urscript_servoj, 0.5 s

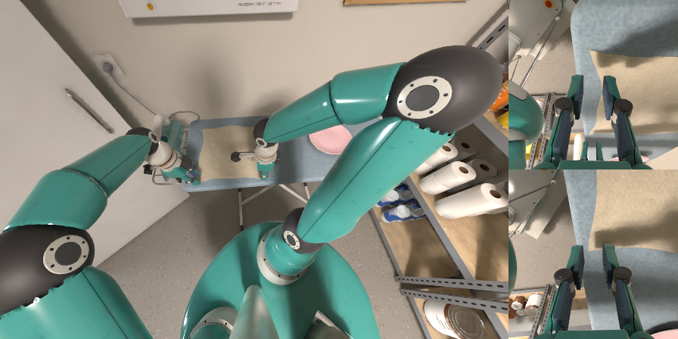R joints 15 -7 145 -35 39 -31, 273 -310 923, 3 -4 -100, 68 -74 5, 22. L joints -35 53 79 0 60 80, 449 -135 926, -17 -22 -96, 68 -73 5, 22. Torso joints 516. Camera 103 -52 1477, 32 -39 -86, -77 -64 0
servoj([0.2614, -0.1175, 2.5282, -0.6089, 0.6862, -0.5412]) # right
rq_move(198) # right
servoj([-0.6150, 0.9191, 1.3795, -0.0007, 1.0498, 1.3927]) # left
rq_move(196) # left
set_torso([0.516])

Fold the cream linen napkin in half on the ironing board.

servoj([0.2235, 0.0273, 2.5373, -0.7981, 0.7023, -0.3131]) # right
servoj([-0.5992, 0.9674, 1.3946, -0.0048, 0.9865, 1.3865]) # left
rq_move(194) # left
